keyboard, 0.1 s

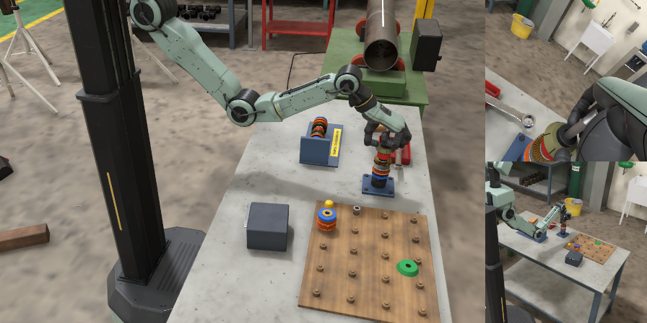R 424 751 1164, 5 100 0, 96 -5 -28, 22, tips 22 27 128, 23 84 130, 8 53 84, -13 49 75. Base. Camera 894, -1 56 83, 100 2 0

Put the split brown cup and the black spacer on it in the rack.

> r1 x15
